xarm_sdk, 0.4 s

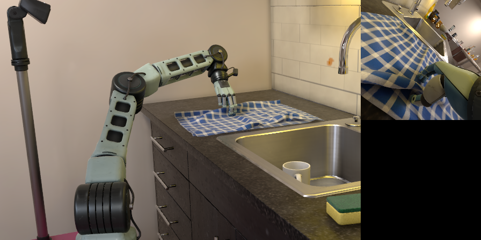R 799 375 923, 0 -2 -100, -4 -100 2, 39, tips 13 13 104, 20 65 105, 5 64 105, -8 34 56, -18 33 50. Camera 120 -1283 1328, 28 93 -23, 95 -30 -6
arm.set_servo_cartesian([799.3, 374.7, 923.4, 178.8, -0.3, -2.4])
arm.set_gripper_position(407)
arm.move_thumb(12.9, 13.5, 104.2)
arm.move_index(19.8, 64.9, 104.9)
arm.move_middle(5.5, 64.5, 104.9)
arm.move_ring(-8.1, 34.0, 55.6)
arm.move_little(-18.2, 32.6, 50.3)

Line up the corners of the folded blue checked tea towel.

arm.set_servo_cartesian([799.5, 377.7, 921.6, 179.5, -0.4, -2.5])
arm.set_gripper_position(514)
arm.move_thumb(12.4, 7.8, 105.1)
arm.move_index(19.8, 69.7, 105.9)
arm.move_middle(5.5, 69.8, 105.8)
arm.move_ring(-8.1, 33.3, 55.1)
arm.move_little(-17.2, 32.5, 50.0)
